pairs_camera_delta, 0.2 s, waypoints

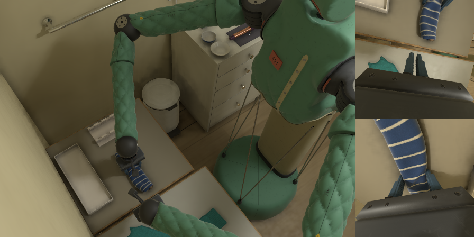R -196 217 1524, 0 53 85, -83 47 -29, 53. L -122 337 1371, -17 11 98, 83 -52 20, 7. Base. Camera 2224, 0 -53 -85

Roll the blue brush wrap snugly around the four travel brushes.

R: position x=+3 y=-1 z=+1 grip=-2 | L: position x=+0 y=+0 z=+0 grip=+1 | base forward=+0 left=+0 turn_left=+0.0
